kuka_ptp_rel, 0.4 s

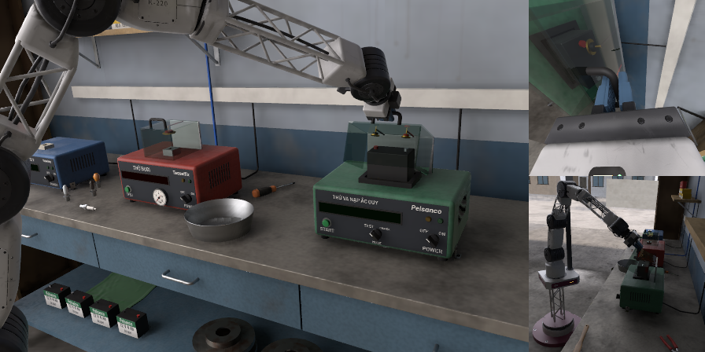R joints -11 14 13 85 50 33 23, 980 276 1212, 54 54 -64, 47 44 76, 10. Camera 400 -825 1466, 20 93 -32, 97 -24 -7

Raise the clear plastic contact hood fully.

PTP_REL {A1 -1.57, A2 4.35, A3 -4.33, A4 -4.85, A5 -17.55, A6 7.26, A7 16.87}
GRIP(7.2)
